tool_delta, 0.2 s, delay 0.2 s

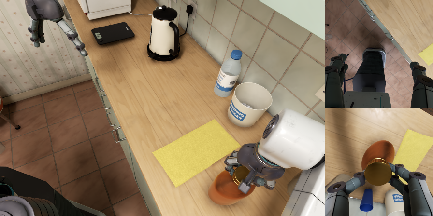R 225 514 190, 3 99 11, -78 -4 62, 24, tips 0 -25 144, 12 21 146, -12 11 144. L -285 366 508, 0 100 0, 95 0 -31, 126, tips 0 75 145, 12 -74 147, -12 -74 147. Camera 700, 3 79 62, 100 -3 0

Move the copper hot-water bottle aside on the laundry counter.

R500500502500500500503t500499500i500501500m500501500 L500501500
